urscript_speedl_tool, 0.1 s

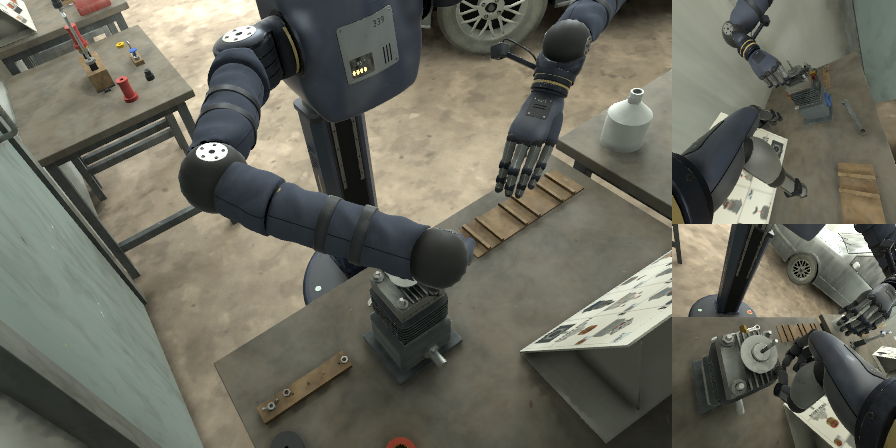R 54 684 472, 0 100 -1, 24 1 97, 2, tips 18 34 106, 18 58 108, 7 45 70, -10 41 63, -21 40 56. L 215 647 667, -14 98 -13, 49 18 85, 96, tips 15 14 122, 21 -109 123, 4 -109 124, -13 -109 121, -28 -107 100. Base. Camera 894, -12 74 66, 99 16 0

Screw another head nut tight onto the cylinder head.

speedl(in_tool([0.000, 0.000, 0.000, 0.00, 0.00, 0.00]), a=5) # right
rq_move(242) # right
set_thumb([0.011, -0.013, -0.009]) # right
set_index([-0.005, 0.029, -0.002]) # right
set_middle([0.000, 0.000, 0.000]) # right
set_ring([0.000, 0.000, 0.000]) # right
set_little([-0.001, 0.000, 0.010]) # right
speedl(in_tool([0.000, 0.000, 0.000, 0.00, 0.00, 0.00]), a=5) # left
rq_move(0) # left
set_thumb([0.000, 0.000, 0.000]) # left
set_index([0.000, 0.000, 0.000]) # left
set_middle([0.000, 0.000, 0.000]) # left
set_ring([0.000, 0.000, 0.000]) # left
set_little([0.000, 0.000, 0.000]) # left
set_base([0.000, 0.000, 0.00])
